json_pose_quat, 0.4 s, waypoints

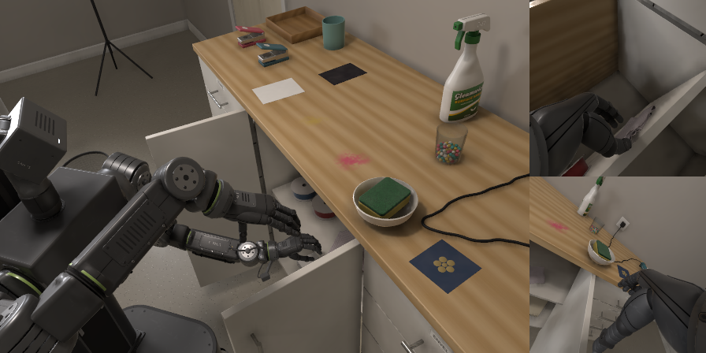R 521 63 983, 16 8 -98, 89 43 17, 81, tips 13 -10 103, 18 89 104, 3 90 105, -11 90 102, -24 88 86. L 489 397 510, 72 33 -61, -55 -26 -79, 26, tips 12 -20 105, 18 -59 105, 3 -59 105, -11 -59 102, -24 -61 92. Camera 773 -417 1562, -35 69 -64, 93 35 -13
{"right": {"position": [0.521, 0.063, 0.983], "rotation": [0.047, 0.530, 0.844, 0.074], "gripper": 0.081, "thumb": [0.013, -0.010, 0.103], "index": [0.018, 0.089, 0.104], "middle": [0.003, 0.090, 0.105], "ring": [-0.011, 0.090, 0.102], "little": [-0.024, 0.088, 0.086]}, "left": {"position": [0.489, 0.397, 0.510], "rotation": [0.369, -0.757, 0.483, -0.239], "gripper": 0.026, "thumb": [0.012, -0.020, 0.105], "index": [0.018, -0.059, 0.105], "middle": [0.003, -0.059, 0.105], "ring": [-0.011, -0.059, 0.102], "little": [-0.024, -0.061, 0.092]}}

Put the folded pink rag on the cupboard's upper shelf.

{"right": {"position": [0.520, 0.062, 0.983], "rotation": [0.047, 0.529, 0.844, 0.074]}, "left": {"position": [0.479, 0.391, 0.555], "rotation": [0.331, -0.807, 0.454, -0.184]}}
